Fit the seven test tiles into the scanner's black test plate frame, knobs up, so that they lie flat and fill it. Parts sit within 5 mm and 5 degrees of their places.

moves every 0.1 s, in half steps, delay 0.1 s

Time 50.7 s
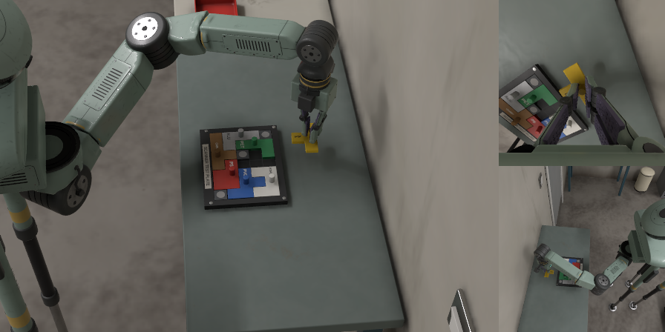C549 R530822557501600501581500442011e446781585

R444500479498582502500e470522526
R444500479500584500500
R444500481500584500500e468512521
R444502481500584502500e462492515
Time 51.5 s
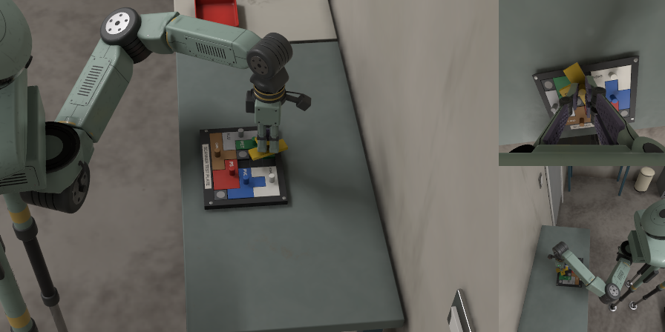C549 R508823549501600500484501401011e433785593

R472524490500540502500
R484524492500524500500
R494520496
R498514500
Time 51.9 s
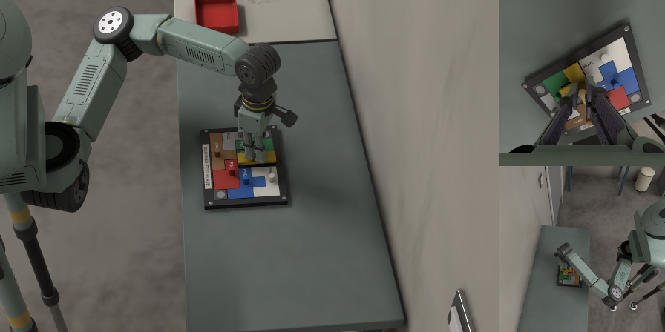C549 R503827547500600500459500409011e429786595

hold
R500504500
hold
hold
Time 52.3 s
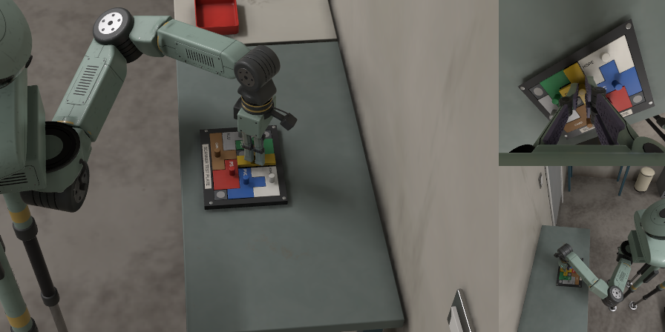C549 R503829547500600500459500409011e429787595

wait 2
R502500500
R502502502
R502506502
R500510500
R500512500
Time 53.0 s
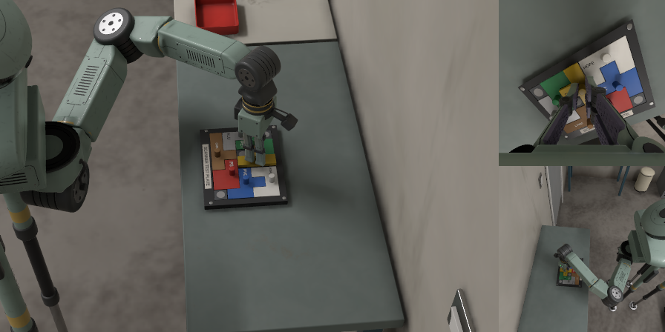C549 R503829548500600500459500409011e429787595

R500510500
R500506500
hold
hold
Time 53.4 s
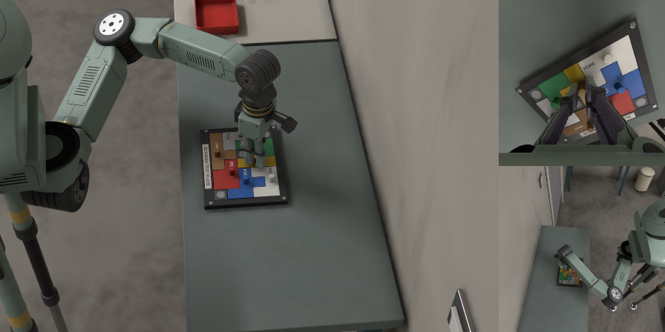C549 R503831548500600500459500409011e429788596

R500500500
hold
hold
R500500500500500500510
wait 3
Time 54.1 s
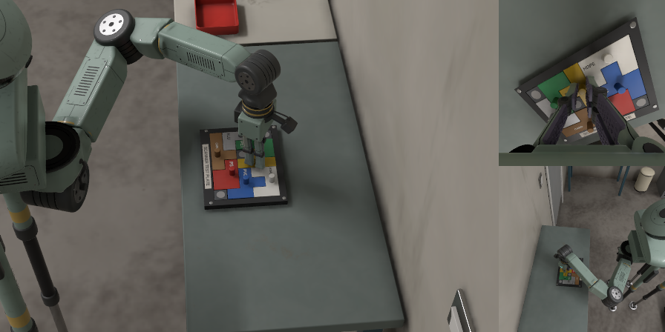C549 R503831548500600500459500409020e429788596

R500488500
R500466500
R494442504500500500524
R486428514
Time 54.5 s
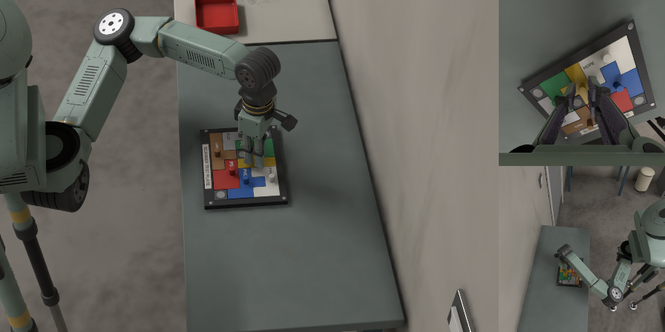C549 R503828548500600500459500409021e429787595

R473424530
R455428549
R441440561e426474507
R433452569e410468504
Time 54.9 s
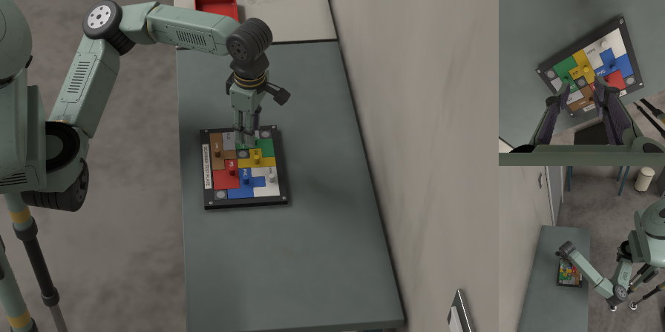C549 R496812555501600500459500409045e418780596

R441466563e422478501
R453478551
R471488530
hold
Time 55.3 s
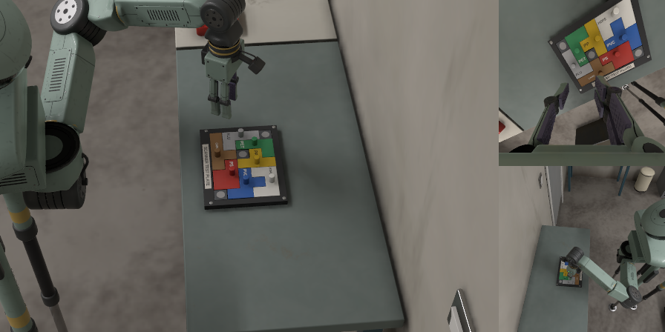C549 R486806566501600500459500409045e407777596

hold
hold
hold
hold
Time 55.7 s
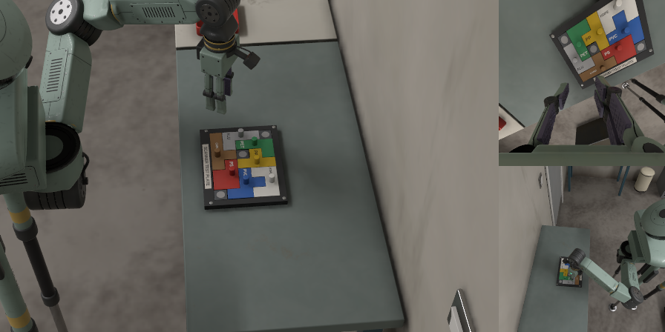C549 R484805567500600500459500409045e405778596

hold
hold
hold
hold
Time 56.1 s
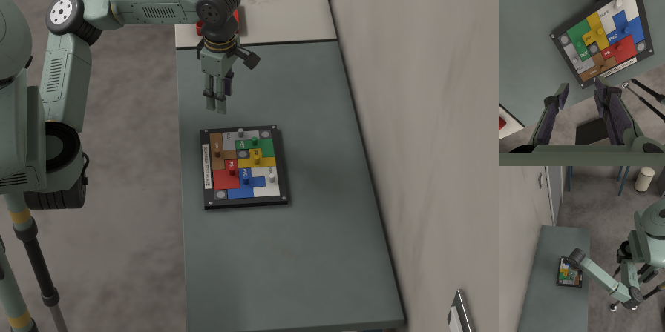C549 R484805567500600500459500409045e405778596

hold
hold
hold
hold
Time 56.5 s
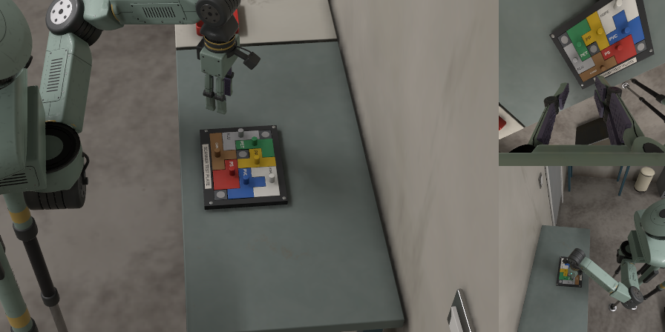C549 R484805567500600500459500409045e405778596

done
